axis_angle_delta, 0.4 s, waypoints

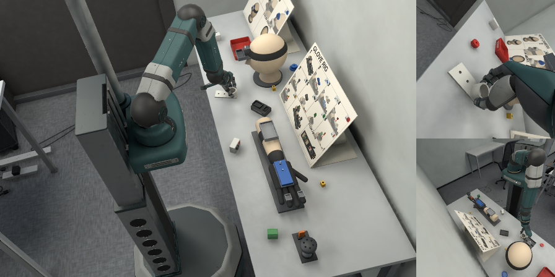R 386 434 28, 24 -8 -97, 31 95 0, 33, tips 15 21 124, 24 69 125, 7 67 125. Base. Camera 208 -919 1383, 1 63 -78, 98 -18 -13

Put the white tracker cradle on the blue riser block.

position: 0.0 -0.6 1.8; rotation: -0.11 -0.05 -0.99 0.3; gripper: 1.8; thumb: 0.2 2.7 -0.7; index: -0.2 -1.3 -0.3; middle: 0.0 -1.2 -0.5
base: 0.0 0.0 0.0
